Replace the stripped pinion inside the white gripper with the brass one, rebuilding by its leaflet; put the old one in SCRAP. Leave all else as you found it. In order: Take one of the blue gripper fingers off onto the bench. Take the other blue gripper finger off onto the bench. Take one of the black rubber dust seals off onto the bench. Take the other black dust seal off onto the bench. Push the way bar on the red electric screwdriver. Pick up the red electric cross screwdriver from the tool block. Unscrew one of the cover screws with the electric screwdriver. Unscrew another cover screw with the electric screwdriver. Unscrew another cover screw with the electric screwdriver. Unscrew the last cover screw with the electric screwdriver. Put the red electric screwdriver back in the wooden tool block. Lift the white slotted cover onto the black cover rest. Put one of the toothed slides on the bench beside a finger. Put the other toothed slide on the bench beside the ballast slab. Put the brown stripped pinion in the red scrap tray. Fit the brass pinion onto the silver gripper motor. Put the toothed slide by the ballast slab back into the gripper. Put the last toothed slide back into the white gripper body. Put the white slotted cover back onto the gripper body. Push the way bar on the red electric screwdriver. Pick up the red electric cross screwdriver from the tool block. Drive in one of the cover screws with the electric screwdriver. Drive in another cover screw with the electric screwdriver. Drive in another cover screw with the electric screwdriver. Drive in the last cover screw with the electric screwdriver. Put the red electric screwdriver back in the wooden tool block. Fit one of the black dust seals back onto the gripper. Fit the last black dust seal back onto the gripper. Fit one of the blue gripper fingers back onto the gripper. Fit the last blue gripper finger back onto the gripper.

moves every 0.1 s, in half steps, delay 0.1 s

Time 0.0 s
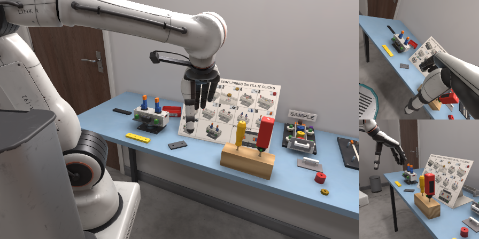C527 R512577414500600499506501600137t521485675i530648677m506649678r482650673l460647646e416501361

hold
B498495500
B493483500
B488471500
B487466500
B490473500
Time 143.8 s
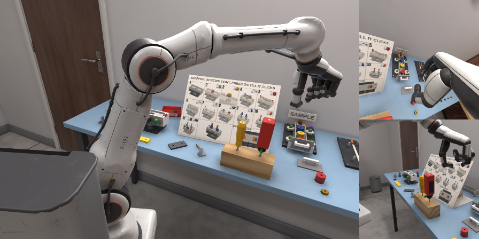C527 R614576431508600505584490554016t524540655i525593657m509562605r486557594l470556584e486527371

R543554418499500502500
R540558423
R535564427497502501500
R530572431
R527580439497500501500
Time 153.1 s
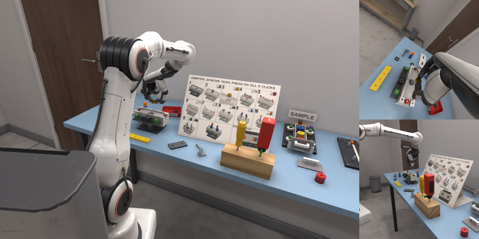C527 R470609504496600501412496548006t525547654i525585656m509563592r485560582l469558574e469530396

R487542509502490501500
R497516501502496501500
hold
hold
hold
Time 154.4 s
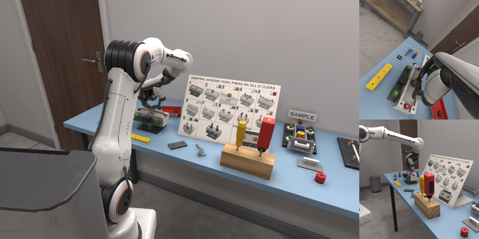C527 R469615506496600502410495544006t525547654i525585656m509563592r485560582l469558574e470531399

R501526498
R499516497
R499506497
hold
hold
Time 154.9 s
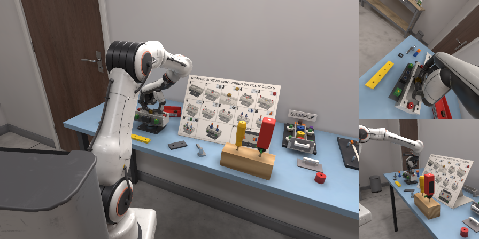C527 R469620506496600502410495544006t525547654i525585656m509563592r485560582l469558574e470532400

hold
R501506498
R501512498
hold
R499500497
hold
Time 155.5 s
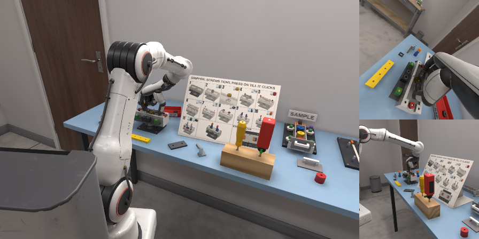C527 R469622506496600502410495544006t525547654i525585656m509563592r485560582l469558574e470532401

hold
Rt500502499i500497499
Rt500501500i500499500
Rt500499500i500501500
Rt500499500
Rt500498500i500502500
Rt500497500i500503500
Rt500496500i499503500
Ri499503500
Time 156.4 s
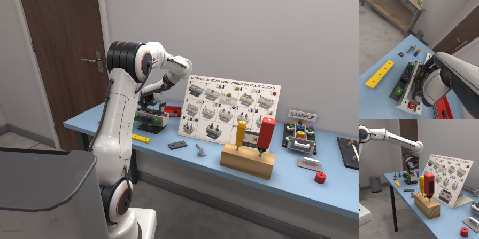C527 R469622505496600502410495544010t525544654i525588656m509563592r485560582l469558574e470532401

Rt500497500
Ri500502500
Rr501500500l499500500
hold
Ri500499500
Rt501500501
Rr499500500l501500500
R501496498t500501501m500499514r499498512l502497511
R501480498t499502501
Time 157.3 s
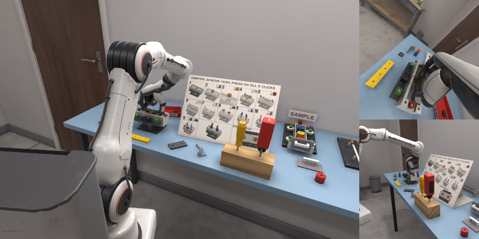C527 R469622506496600502410495544014t525541654i525589656m509562595r486559584l469557576e470532401

R502460497500502500500i500501500m500499510l501498508
R508452488500506500500m500501503l500500502
R518460479502510501500
R541474458502516501500
R560484439500522500500
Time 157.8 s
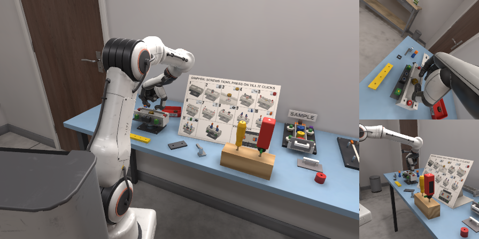C527 R472613502496600503413495549012t524543655i525591656m509562605r486558594l469555584e470530396

R571492429500526500500i500499500
R575500427500528500500
R574506426499528502500
R575508424497528501500
R574510426498528499500
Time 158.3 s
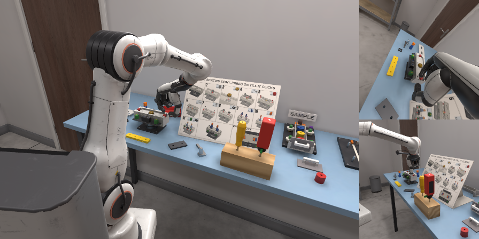C527 R491612483495600505428493569012t524543655i525590657m509562605r486558594l469555585e468524379

R576514425498528499500
R574518429498528499500
R572520428497528498500
R572524428497528498500
R571528429498526499500
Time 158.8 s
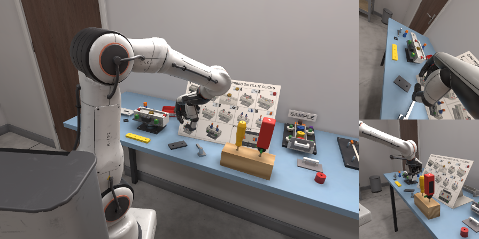C527 R512617463496600506450493586012t524543655i525590657m509562605r486558594l469555585e464522368

R568538434498526499500
R560544439498526499500
R544546457498522496500
R525540476498514496500
R509524489497506498500
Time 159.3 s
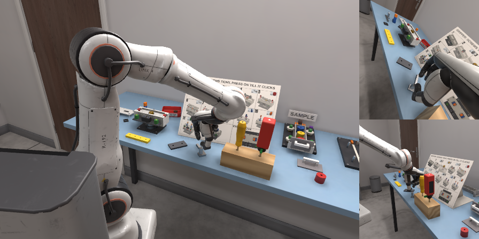C527 R527628448497600508471492595012t524543655i525590656m509562605r486558594l469555585e464522365

hold
hold
hold
hold
hold
R499498502
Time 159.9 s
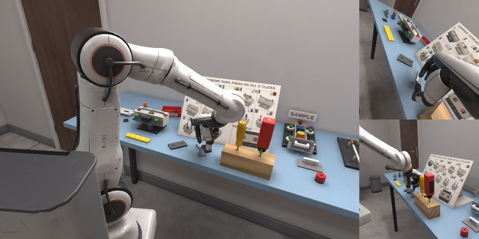C527 R527630447498600506472493596012t524543655i525590656m509562605r486558594l469555585e464522365

hold
R499500502
hold
hold
R499514497
R498528496502498501500
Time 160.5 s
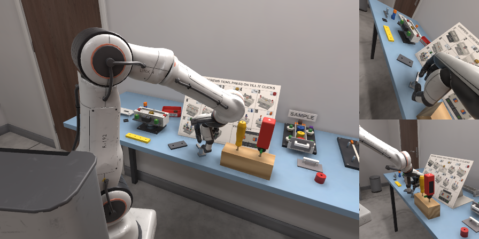C527 R527630448498600506472493596012t524543655i525590656m509562605r486558594l469555585e464522365

R498532496
R498524499
R500512500
hold
hold
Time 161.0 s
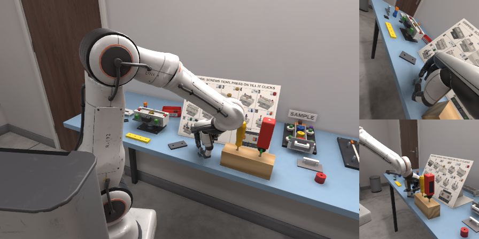C527 R527636447497600507472493596012t524543655i525590656m509562605r486558594l469555585e468522367

hold
Rt500505500i500495500
hold
Ri500495500
Rt500503500i500495500
Ri501495500
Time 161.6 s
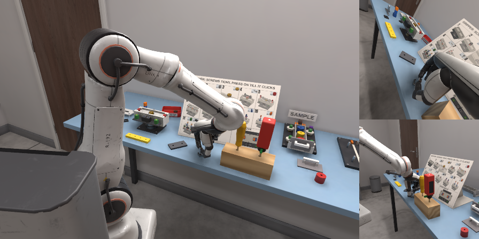C527 R527636447498600507472493596005t524547655i525585657m509562605r486558594l469555585e468522367

Rt500503500i501495500
Rt500504500i501495500
Rt500500499i500495500
Rt500501499i500498499
Rt501506497i501494496m500500497r500500497l501501497
Rt502511495i502491494m500499495r500500496l501501496
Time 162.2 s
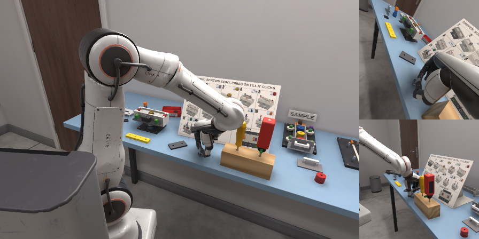C527 R527636447498600507472493596001t524549655i526579658m509562605r486558594l469555585e467522367

Rt502512494i502490494r500500496
Rt501512495i502489495m500500495r500500496l501501496
Rm500500495r500500496
Rr500501496l501501497
Ri502489494m500500496r500501496l500501497
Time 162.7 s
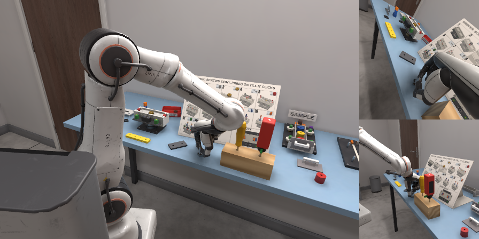C527 R527637447498600507472493596000t524551654i526578657m509562598r486558587l470557579e468522367

Rm500500496r500501496l500501497
R498492499
R498480499m500500496r500501496l500501497
R495462504501496498500
R488444511500488500500t502512495m500501497r500501497l500501498
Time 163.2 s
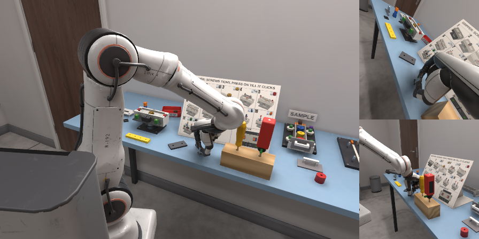C527 R527635447498600507472493596000t524551655i527579657m509562592r486559582l469558574e467522366

R473434528500480500500m500502498r499502498
R455436547500476500500
R441442562499472502500
R434452569499470502500
R432462573499472502500
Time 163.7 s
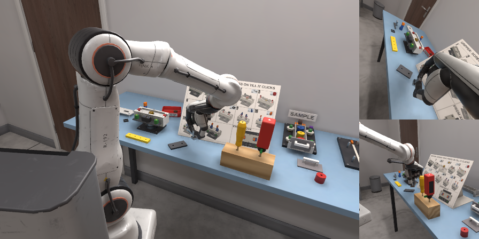C527 R518619457497600506454493589000t524551655i526579657m509564589r485561579l469559572e464522366

R430466576502472501500
R427470577502470501500
R428476575502470504500
R427480577502472504500
R430484576503474502500
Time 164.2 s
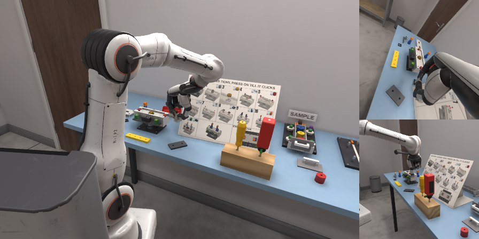C527 R498610480496600504429494571000t524551655i526579657m509564589r485561579l469559572e469524378

R428490575503472502500
R428496575503472502500
R437504564502476501500
R456512546502482501500
R474512526502488504500
